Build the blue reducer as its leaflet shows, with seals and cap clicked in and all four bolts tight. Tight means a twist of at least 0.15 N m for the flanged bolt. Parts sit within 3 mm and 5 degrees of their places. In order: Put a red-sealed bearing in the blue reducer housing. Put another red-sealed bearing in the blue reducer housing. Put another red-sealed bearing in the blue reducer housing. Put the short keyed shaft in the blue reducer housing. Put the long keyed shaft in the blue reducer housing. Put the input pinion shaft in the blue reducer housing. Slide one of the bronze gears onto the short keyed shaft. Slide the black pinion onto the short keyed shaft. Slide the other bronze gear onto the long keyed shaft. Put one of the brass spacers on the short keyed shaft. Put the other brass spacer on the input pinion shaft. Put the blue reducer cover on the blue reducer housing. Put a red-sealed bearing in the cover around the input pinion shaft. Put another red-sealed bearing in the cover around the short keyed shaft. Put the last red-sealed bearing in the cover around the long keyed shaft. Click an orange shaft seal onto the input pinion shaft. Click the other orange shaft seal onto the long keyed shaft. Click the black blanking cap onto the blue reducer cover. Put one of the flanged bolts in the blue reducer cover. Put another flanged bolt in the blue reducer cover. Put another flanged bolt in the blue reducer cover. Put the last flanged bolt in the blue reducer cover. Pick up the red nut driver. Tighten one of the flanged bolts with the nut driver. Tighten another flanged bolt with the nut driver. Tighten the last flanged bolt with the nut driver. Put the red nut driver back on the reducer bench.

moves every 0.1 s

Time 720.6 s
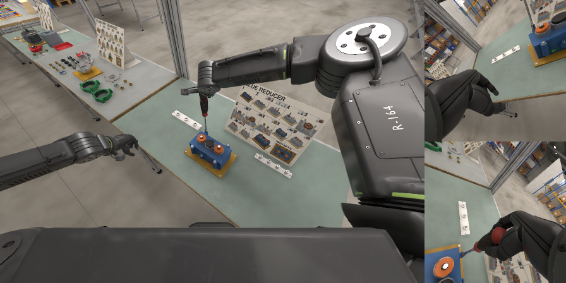C556 R493604367500600500487500599024t511520604i520556605m505557605r491536547l482535542e561534312 L421630325500600500483500401010t513476605i513444606m505463562r491466555l482467550e373558247 E500556

R502499499500497500500t500499500i500501500m500501500
R502500499500495500500i500501500m500501500
R501500499500492500500t500499500i500502500m500502500
R501500498500476500500t500499500i500502500m500502500
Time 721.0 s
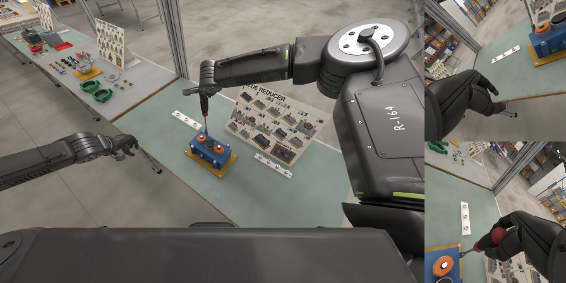C556 R493604367500600500480500598028t511518604i520558605m505559606r491536547l482535542e562534312 L421630325500600500483500401010t513476605i513444606m505463562r491466555l482467550e373558247 E500556

R501500498500457500500t501495500i500505500m500505500r500500501l500500501
R502499498500443500500i500505500m500505500r500498503l500499503
R502498500500438501500t501497500r500497504l501497503
R502498501501436502500t501500500r500499504l500499503
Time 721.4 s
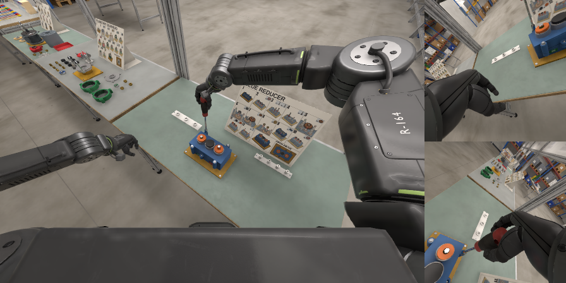C556 R493604367502600499428502569037t512514604i520563605m505564606r492534550l482533545e570539312 L421630325500600500483500401010t513476605i513444606m505463562r491466555l482467550e373558247 E500556

R501498501501435502500r500500503l501498503
R501499500501433502500r500500502
R500499499500432502500r500500502l501499502e458535507
R500499498500444503500r500500502
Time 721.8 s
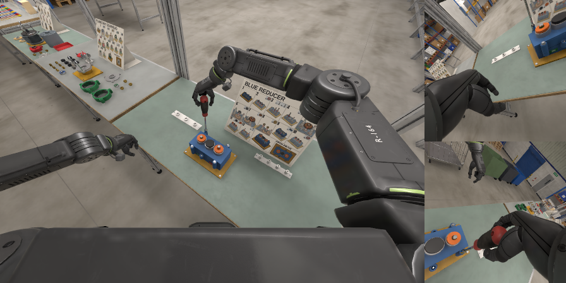C556 R493604368502600500400502502037t512514604i520564605m505564606r492534553l482532548e566554313 L420629325500600500483500401010t513476605i513444606m505463562r491466555l482467550e372558247 E500556

R499499497500464503500
R500499496r500500502l500501501
Rm500498499l500501501
Rt500505500i500495500m500494499
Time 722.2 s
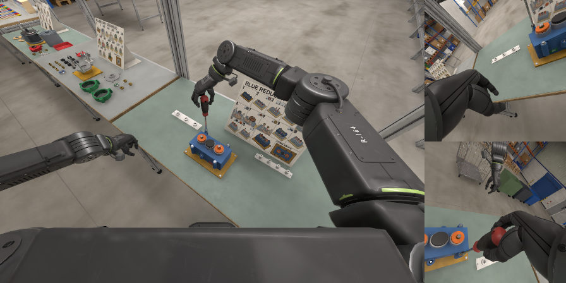C556 R493603367499600500402500480036t512515604i520563605m505563605r492534556l482533549e559556314 L421629325500600500483500401010t513476605i513444606m505463562r491466555l482467550e373558247 E500556

Rl500500501
R501499499t500505500i500495500m500495500
Rt500499500i500495500m500496500
R501499499500508500500t501506499i499497499m500498499
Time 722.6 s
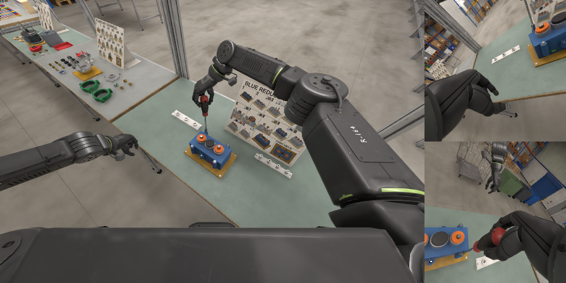C556 R493603367500600500402500480029t512516605i520558606m505558605r492534556l482533550e558556314 L421629325500600500483500401010t513476605i513444606m505463562r491466555l482467550e373558247 E500556

R502499498500520500500t502520495i499492498m500493497r500500498l500500498
R502499498500530500500t503531489i498488496m500489495l501500498
R503499498500536500500t504532488i498485496m499487495r500500497l501500498e531485496
R502499498500538501500t506531488i498484495m499485494l501500498
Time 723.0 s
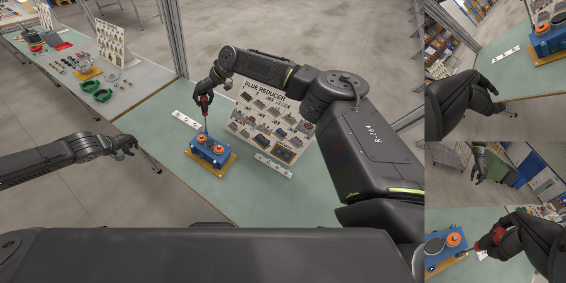C556 R493603367501600500401501513025t508521604i520557605m505558605r492534553l483533548e566554313 L420629325500600500483500401010t513476605i513444606m505463562r491466555l482467550e373558247 E500556

R501499498500538501500t509531488i498484495m499484494r500500498
R500499498500532501500t511531488r500500498l500500498
R501499498500521501500t513531488r500500498l500500498
R501499499500511501500
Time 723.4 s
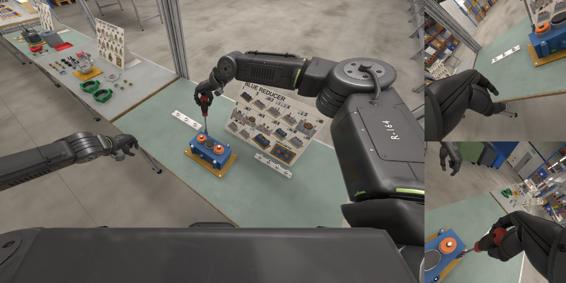C556 R493604367500600500410500544024t506521604i521556605m506558605r492534551l482533546e572548312 L420630325500600500483500401010t513476605i513444606m505463562r491466555l482467550e373558247 E500556

Rt514529489i497487496m499485494r500500498l500501498
Rt515528489i497488496r500500498
Rt515528490m498486495r500500498
Rt515527490m498486495r500501498l500501499
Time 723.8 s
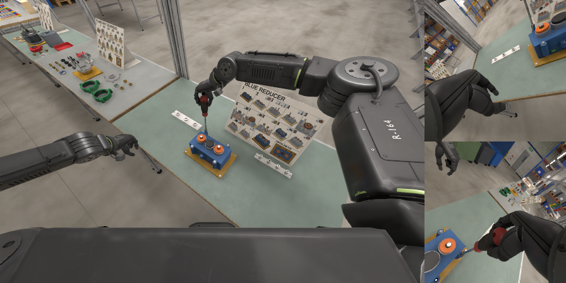C556 R493604367500600500411499545024t507520604i521556605m506558605r492534549l482534544e572547312 L420630325500600500483500401010t513476605i513444606m505463562r491466555l482467550e373558247 E500556

Rt515527490
hold
R501499498500507500500
R501499498500515500500t514526490i496486496m500489496r499501499l500501499
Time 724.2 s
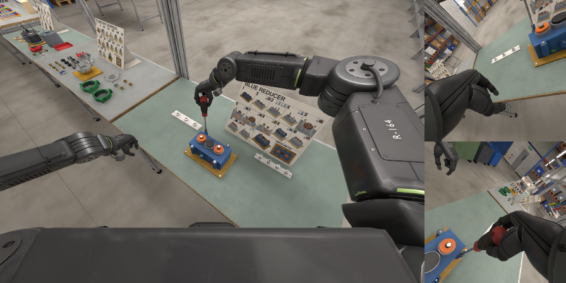C556 R493604367500600500412500548023t510521604i522558605m504556604r492535548l482534543e572547312 L420630325500600500483500401010t513476605i513444606m505463562r491466555l482467550e373558247 E500556

R501499498500522500500e496480499
R501499499500524500500t514525491r500501499
R501499499500521500500m501491496
R501499499500514500500t514524491
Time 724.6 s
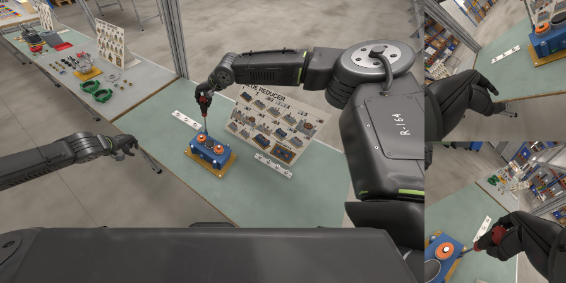C556 R493604367500600500426500567023t509521604i521558605m504556604r492536547l482535542e571540311 L420630325500600500483500401010t513476605i513444606m505463562r491466555l482467550e373558247 E500556

R501499499500508500500m501492497
hold
hold
Rt515523492
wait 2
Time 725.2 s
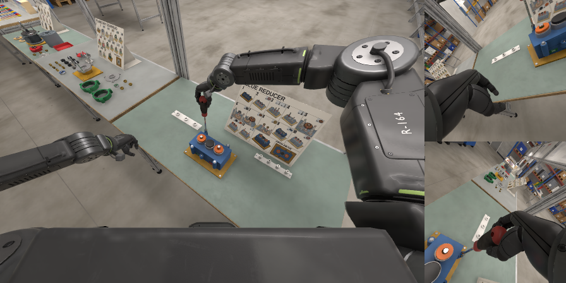C556 R493604367500600500428500570024t510521604i521559606m505556604r492536547l482535542e570539311 L420630325500600500483500401010t513476605i513444606m505463562r491466555l482467550e373558247 E500556

R501499499500505500500e495494500
R501499499500509500500t514522492
R501499499500509500500
R501499498500507500500
